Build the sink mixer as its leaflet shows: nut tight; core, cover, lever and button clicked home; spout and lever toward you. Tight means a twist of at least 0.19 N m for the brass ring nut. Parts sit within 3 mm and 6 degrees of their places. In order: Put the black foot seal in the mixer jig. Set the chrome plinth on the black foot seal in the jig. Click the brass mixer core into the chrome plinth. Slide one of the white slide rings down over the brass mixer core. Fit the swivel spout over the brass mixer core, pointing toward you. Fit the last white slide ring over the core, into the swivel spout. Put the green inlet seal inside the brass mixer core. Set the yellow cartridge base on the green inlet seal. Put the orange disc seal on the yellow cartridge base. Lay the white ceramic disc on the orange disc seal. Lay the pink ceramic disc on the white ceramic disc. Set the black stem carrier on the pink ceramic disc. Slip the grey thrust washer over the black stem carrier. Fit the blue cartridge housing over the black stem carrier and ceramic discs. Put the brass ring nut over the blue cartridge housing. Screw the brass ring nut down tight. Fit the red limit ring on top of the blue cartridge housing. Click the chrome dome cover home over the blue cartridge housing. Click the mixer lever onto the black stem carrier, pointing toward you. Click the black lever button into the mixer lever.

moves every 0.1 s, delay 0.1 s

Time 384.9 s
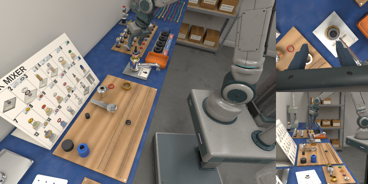C549 R506613429481597516583507555054e581515374

R484503448497511498500
R483504449497510498500
R483506449497510498500
R483508448497511498500
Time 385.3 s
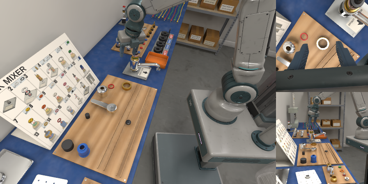C549 R498614406487598515591506541054e577516367

R484509448497511498500
R483509448497511499500
R483509448497511499500
R483509448496511499500
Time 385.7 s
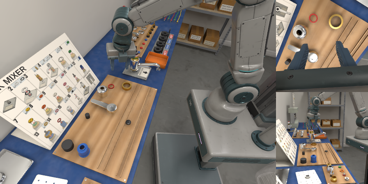C549 R490618380492599513597505523054e568519359

R483510449496510499500
R483510449497510499500
R483511449497511499500
R483512449496511499500e479515485
